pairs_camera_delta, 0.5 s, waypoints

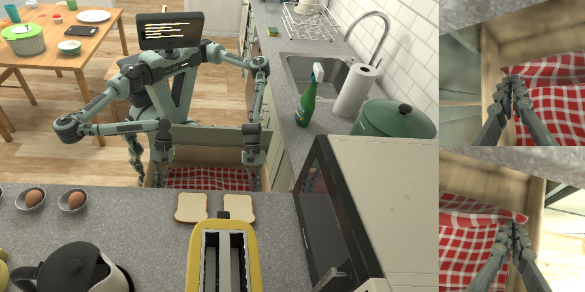R -229 154 1043, -14 96 25, -99 -12 -8, 2. L 139 178 1070, 6 99 10, -100 6 0, 2. Camera 1686, 6 -71 -70

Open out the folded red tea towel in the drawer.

R: position x=-9 y=-1 z=+138 rotation rx=+26.3 ry=+3.0 rz=+0.0 grip=+3 | L: position x=-6 y=-3 z=+122 rotation rx=+30.9 ry=-1.9 rz=+5.1 grip=-2
